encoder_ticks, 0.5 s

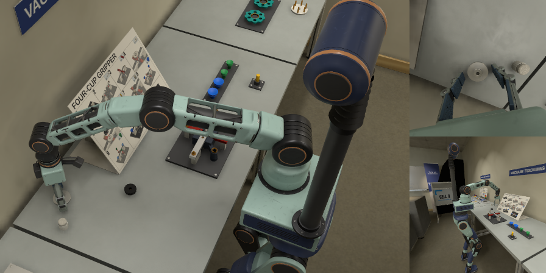R joints -17 72 5 46 -5 61 -20, 669 224 21, 0 0 -100, -66 75 0, 78. Torso joints 387. Base. Camera -70 937 1424, 23 -61 -76, -92 -39 4
1850,2871,2104,2575,1987,2747,1818,78,387,0,0,2048

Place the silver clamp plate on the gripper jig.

1850,2872,2104,2575,1987,2747,1818,32,387,0,0,2048
